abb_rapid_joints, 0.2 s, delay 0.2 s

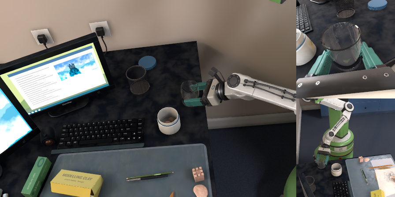R joints -136 68 122 123 0 -24 119, 600 347 38, 83 37 -42, 41 -91 1, 68. Torso joints 380. Camera 30 923 993, 55 -36 -75, -69 -71 -16
MoveAbsJ [-136.0,68.4,121.8,122.9,0.3,-23.6,118.6], vmax, fine, tool0;
g_MoveTo 67.9;
Set_torso [379.6];

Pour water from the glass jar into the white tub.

MoveAbsJ [-135.9,68.3,121.8,122.9,0.3,-23.6,118.6], vmax, fine, tool0;
g_MoveTo 93.9;
